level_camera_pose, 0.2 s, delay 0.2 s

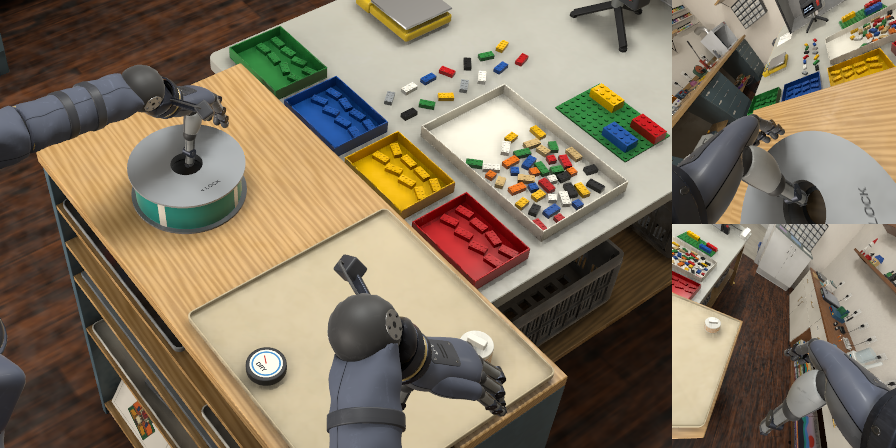R 145 1052 683, 0 100 0, 95 0 30, 96, tips 15 -12 123, 21 106 124, 4 106 125, -13 107 122, -28 104 102. L -193 1287 1361, 10 99 0, -46 5 -89, 92, tips 15 7 124, 21 -100 126, 4 -100 125, -13 -100 121, -27 -97 106. Camera 2218, 2 74 67, 100 -3 0
R536763421500600500595500530096t500500500i500500500m500500500r500500500l500500500 L452822590510599500454505411092t500500500i500500500m500500500r500500500l500500500

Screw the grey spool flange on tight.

L447822592509600504483505402092t500501500l499497498
